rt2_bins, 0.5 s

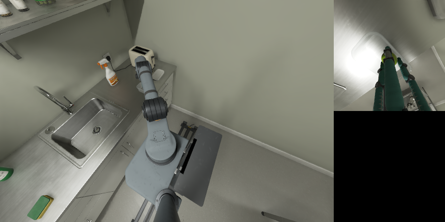R 514 -482 30, 0 0 -100, 0 -100 0, 48. Base. Camera -27 107 847, 25 -47 -84, -88 -47 0

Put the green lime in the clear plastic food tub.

0 129 128 129 129 126 128 129 128 128 128
